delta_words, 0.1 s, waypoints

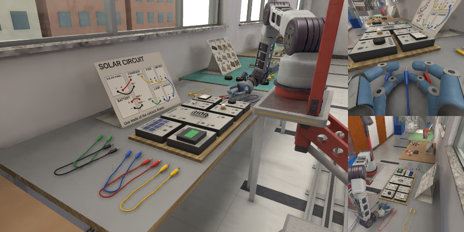R 320 425 1331, -74 34 -58, -61 0 79, 23, tips 18 -20 131, 18 19 130, -18 12 145, -18 -11 145. Base. Camera 451, 0 37 93, 100 1 0

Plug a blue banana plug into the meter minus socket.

R right 0 tipaway 0 open 1t500499500i500500500m496495498r499506498
